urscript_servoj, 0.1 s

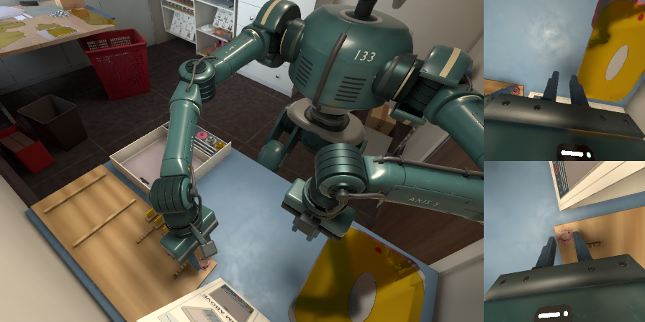R joints 82 5 -95 44 -78 71 -54, 598 -9 820, -1 28 -96, 100 0 -1, 34. L joints 92 37 -89 98 96 -95 62, 454 146 929, -9 1 -100, -1 100 1, 22. Torso joints 338. Base. Camera 728 145 1371, -57 -36 -74, -60 80 8
servoj([1.4344, 0.0944, -1.6557, 0.7704, -1.3597, 1.2393, -0.9473]) # right
rq_move(177) # right
servoj([1.6128, 0.6388, -1.5556, 1.7074, 1.6837, -1.6554, 1.0803]) # left
rq_move(203) # left
set_torso([0.338])
set_base([0.000, 0.000, 0.0000])

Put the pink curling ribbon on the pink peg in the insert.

servoj([1.4090, 0.0845, -1.6608, 0.7480, -1.3668, 1.2176, -0.9626]) # right
set_base([0.000, 0.000, -0.0001])
